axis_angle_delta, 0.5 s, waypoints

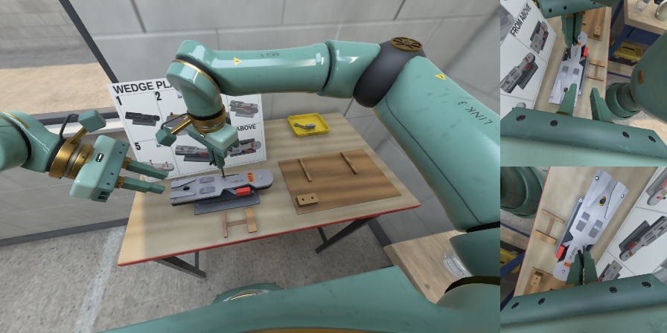R 431 20 153, 0 0 -100, 74 67 0, 4. L 380 149 172, 1 -71 -71, -100 -2 0, 26. Base. Head -10 52. Camera 151 -13 480, 61 -11 -79, -17 -98 0

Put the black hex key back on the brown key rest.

right position: -0.6 -0.8 1.4; rotation: 0.18 -0.08 0.98 34.9; gripper: 0.0
left position: 0.0 0.0 0.0
base: 0.0 0.0 0.0
head: 0.1 -0.1
